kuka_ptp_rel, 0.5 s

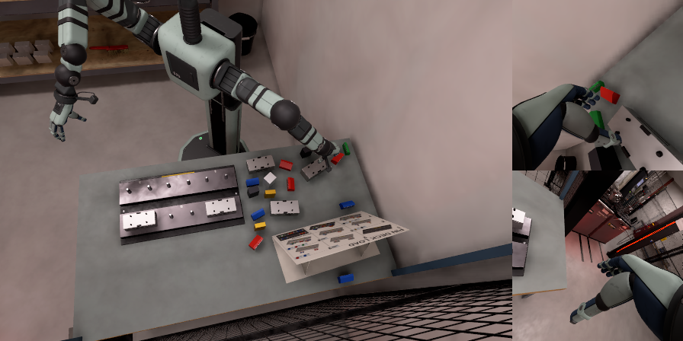R joints 152 19 32 108 38 -9 -9, 539 -158 1178, 0 0 -100, 100 0 0, 81, tips 13 -10 103, 18 89 104, 3 90 105, -11 90 102. L joints 145 51 -82 109 6 -8 70, -37 634 974, -1 -6 -100, 90 -43 2, 70, tips 12 2 105, 18 -81 105, 4 -81 105, -11 -81 102. Torso joints 822. Base. Camera 689 636 2129, -38 -17 -91, -56 82 8

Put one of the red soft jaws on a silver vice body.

R: PTP_REL {A1 -0.16, A2 0.01, A3 -0.07, A4 -0.21, A5 -0.08, A6 -0.04, A7 -0.14}
L: PTP_REL {A1 3.04, A2 15.49, A3 -6.40, A4 -19.95, A5 -0.49, A6 -12.06, A7 10.47}
L: GRIP(69.6)
